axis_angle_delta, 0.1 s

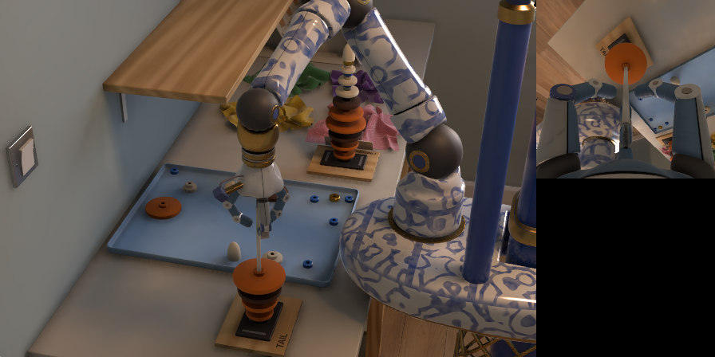R 340 254 242, 0 0 -100, 50 -87 0, 28, tips 0 -22 133, 19 11 132, -19 11 132. Base. Camera -99 1492 1184, 27 -80 -54, -95 -32 -1

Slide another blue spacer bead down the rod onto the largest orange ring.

position: 0.0 0.0 0.9; gripper: 2.8; thumb: 0.0 0.0 0.0; index: 0.0 0.0 0.0; middle: 0.0 0.0 0.0
base: 0.0 0.0 0.0
